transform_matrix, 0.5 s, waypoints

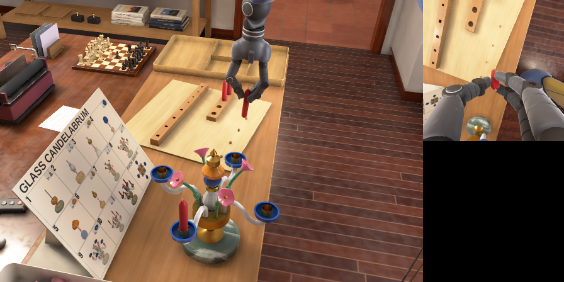R 335 -722 210, 1 -2 -100, -85 53 -2, 5, tips 0 -15 177, 15 11 178, -15 14 179. Base. Camera 961 223 861, -38 -71 -59, -89 46 3
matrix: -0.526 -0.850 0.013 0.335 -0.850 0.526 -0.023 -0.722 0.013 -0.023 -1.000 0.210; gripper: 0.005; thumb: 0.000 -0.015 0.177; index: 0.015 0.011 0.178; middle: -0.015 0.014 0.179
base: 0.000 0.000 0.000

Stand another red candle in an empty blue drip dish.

matrix: -0.486 -0.874 0.008 0.391 -0.874 0.486 -0.008 -0.553 0.003 -0.010 -1.000 0.247; gripper: 0.000; thumb: 0.000 -0.010 0.175; index: 0.015 0.009 0.177; middle: -0.015 0.007 0.177
